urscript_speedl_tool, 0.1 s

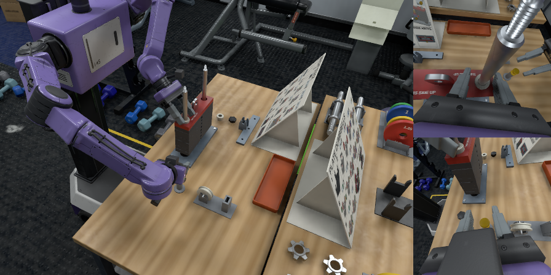R -54 759 660, 22 57 79, 96 0 -27, 42. L -41 691 822, 60 68 -42, -59 1 -81, 48. Base. Camera 1631, 3 69 72, 100 -5 0

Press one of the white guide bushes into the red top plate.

speedl(in_tool([0.000, 0.000, 0.000, 0.00, 0.00, 0.00]), a=5) # right
rq_move(142) # right
speedl(in_tool([0.002, 0.001, -0.042, 0.00, 0.00, 0.00]), a=5) # left
rq_move(126) # left
set_base([0.000, 0.000, 0.00])
